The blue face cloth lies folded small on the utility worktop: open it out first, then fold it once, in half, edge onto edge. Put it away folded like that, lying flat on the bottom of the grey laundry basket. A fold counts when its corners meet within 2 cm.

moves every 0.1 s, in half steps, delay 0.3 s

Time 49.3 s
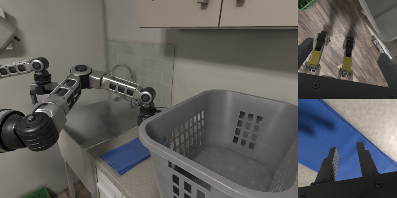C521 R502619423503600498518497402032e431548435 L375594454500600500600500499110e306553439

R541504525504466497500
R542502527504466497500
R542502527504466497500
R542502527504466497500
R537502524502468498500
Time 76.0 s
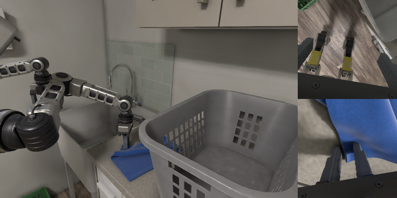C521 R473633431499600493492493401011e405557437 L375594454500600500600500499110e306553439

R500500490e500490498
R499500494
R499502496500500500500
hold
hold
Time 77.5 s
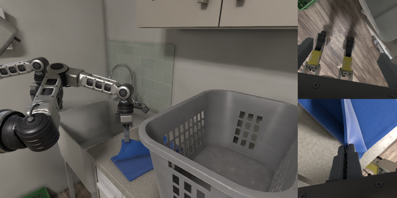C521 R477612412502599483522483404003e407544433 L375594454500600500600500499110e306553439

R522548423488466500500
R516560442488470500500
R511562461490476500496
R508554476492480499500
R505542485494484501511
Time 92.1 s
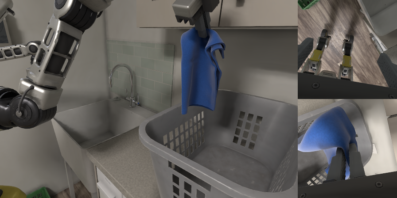C521 R541504377544567560558428538008e458492375 L375576454500600500600500499110e306535439

R486574468473498519500e518516519
R487550482482498513500e509510517
R495518495493500505500
R498502498
hold
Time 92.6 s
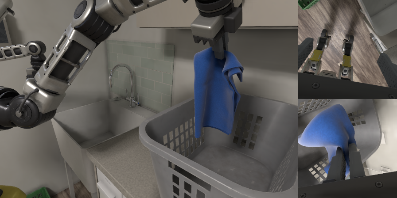C521 R544519365538578549563439549008e466497375 L375576454500600500600500499110e306535439

hold
hold
hold
hold
hold
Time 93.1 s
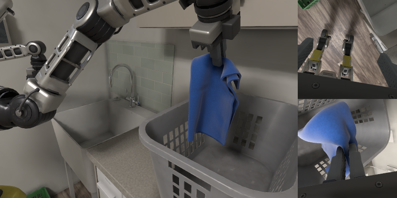C521 R544520365537579548564440549008e465497376 L375576454500600500600500499110e306535439

hold
hold
hold
hold
hold
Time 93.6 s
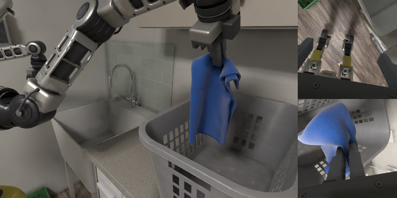C521 R544520365537579548564440549008e465497376 L375576454500600500600500499110e306535439

hold
hold
hold
hold
hold
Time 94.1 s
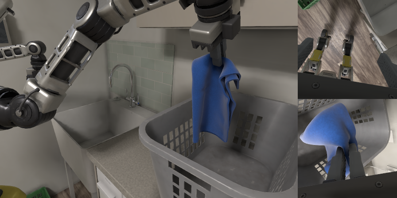C521 R544520365537579548564440549008e465497376 L375576454500600500600500499110e306535439

hold
hold
hold
hold
hold
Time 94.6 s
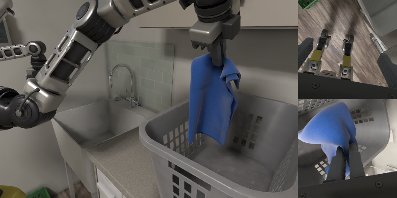C521 R544520365537579548564440549008e465497376 L375576454500600500600500499110e306535439

hold
hold
hold
hold
hold
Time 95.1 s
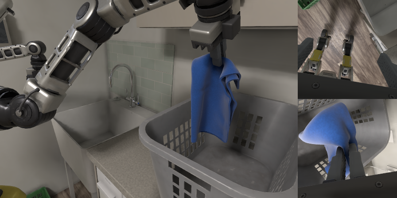C521 R544520365537579548564440549008e465497376 L375576454500600500600500499110e306535439

hold
hold
hold
hold
hold
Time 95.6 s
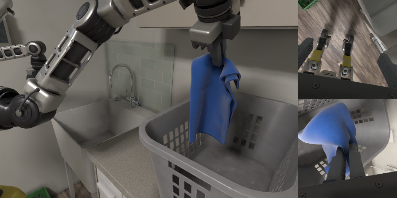C521 R544520365537579548564440549008e465497376 L375576454500600500600500499110e306535439

hold
hold
hold
hold
hold
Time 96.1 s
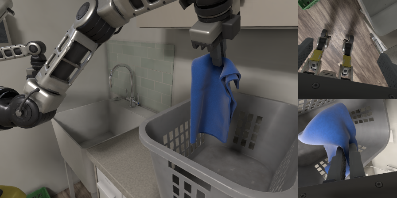C521 R544520365537579548564440549008e465497376 L375576454500600500600500499110e306535439

R490538488485498509500
R477576476471496520500
R473592473468496524500
R472590471468496524500
R472588469466496525500
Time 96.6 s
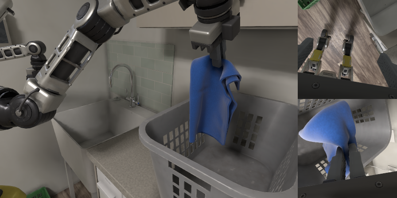C521 R542525363533584543566447554008e467499379 L375576454500600500600500499110e306535439

R472588469466496525500
R472588471468496524500e514530534
R474586470468498524500e507520525
R479580475469498522500e509526525
R487576486471498522500e512530522
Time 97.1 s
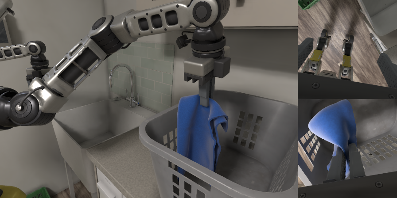C521 R535550355512598516571480567008e472508390 L375576454500600500600500499110e306535439

R512568508482498513500e514524510
R534560530
R547554544
R550554550
R550560550503500495500
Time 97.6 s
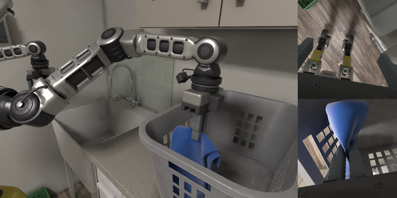C521 R534570353496600494571507570008e475514394 L375576454500600500600500499110e306535439

R550568548507500493500
R550572548508500490500
R550574548508500488500
R549574546510500488500
R547574546510498488500
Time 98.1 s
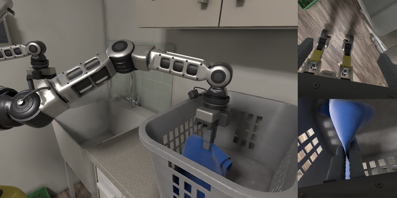C521 R547587366499600497571503570008e481524393 L375576454500600500600500499110e306535439

R545572545514498485500
R544568543517500481500
R542562539520500478500
R539558537524498475500
R539556537526498473500
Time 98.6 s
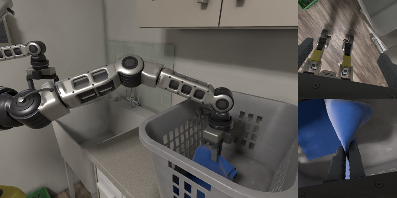C521 R560607378510599507571488570008e486534390 L375576454500600500600500499110e306535439

R537556538526500473500
R537556536526500473500
R535552534524498475500
R522532520513498483500
R510510508505500493500
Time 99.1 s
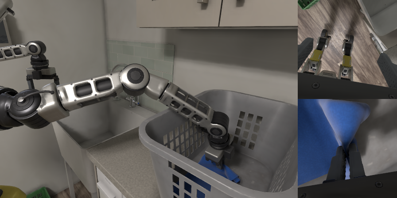C521 R570623389532591528564458564008e490540383 L375576454500600500600500499110e306535439

hold
hold
R500502500
R500500502502500500509
R505496505
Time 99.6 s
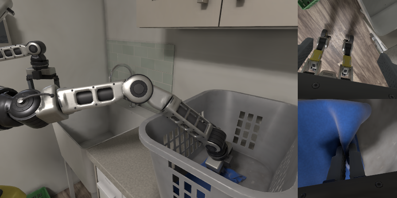C521 R574629392540585535560447560008e491543379 L375576454500600500600500499110e306535439

R510494510502500498517
R513494514
R513494514500500500518
R517492515
R512492512500500502503
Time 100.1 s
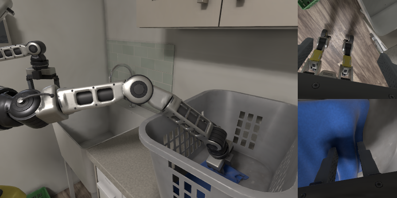C521 R576627394541584536559446560034e492544379 L375576454500600500600500499110e306535439

R503464504
R491434494
R483412485
R478406478
R475406474499500504500
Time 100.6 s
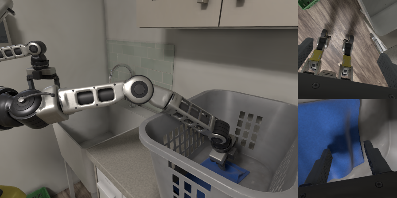C521 R577619396540584536559446560055e490541382 L375576454500600500600500499110e306535439

R469408473496500509507
R464410470494500513500
R460412469493498520504
R457414467492498522500
R457414467492498522505
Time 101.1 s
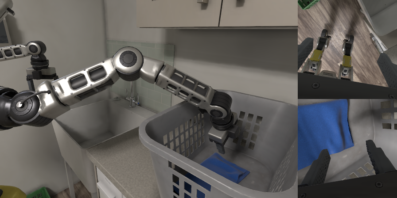C521 R569594389536587534562450561062e483523386 L375576454500600500600500499110e306535439

R457414467492498522500
R455414468492498522504
R455414468492498522500
R457414467491498520505
R457414467491498520500
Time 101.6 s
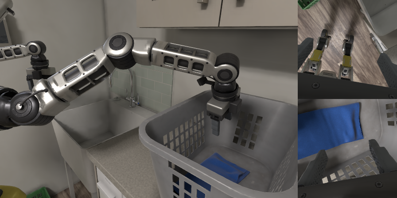C521 R558570380518594529569467565075e479515385 L375576454500600500600500499110e306535439

R460420471493498520500
R474450480496500513500
hold
R500502500498500502500
hold
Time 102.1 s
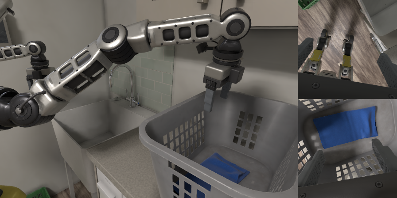C521 R548549372502597523572482567080e478511377 L375576454500600500600500499110e306535439

R500500500
hold
hold
hold
hold
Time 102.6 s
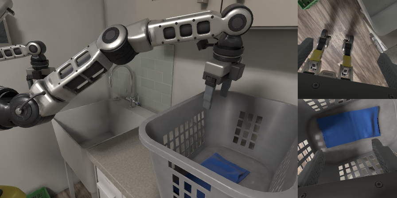C521 R548549372501597523572484567080e479511377 L375576454500600500600500499110e306535439

hold
hold
hold
hold
hold
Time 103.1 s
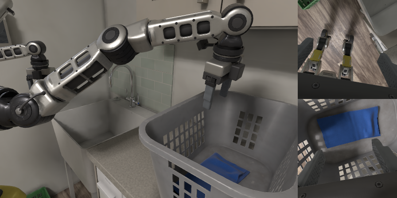C521 R548549372501597523572484567080e479511377 L375576454500600500600500499110e306535439

done
